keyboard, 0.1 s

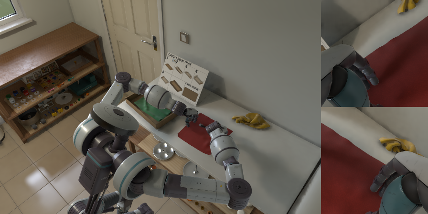R 315 1464 1127, -2 100 -2, 69 2 73, 43, tips 21 26 153, 30 90 154, 6 90 154. L 141 1462 1288, -1 100 -1, -68 -2 -73, 43, tips 21 -26 153, 30 -89 154, 6 -90 154. Base. Camera 2293, -4 71 71, 100 6 0

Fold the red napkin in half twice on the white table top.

R> f2 L> a1 f2
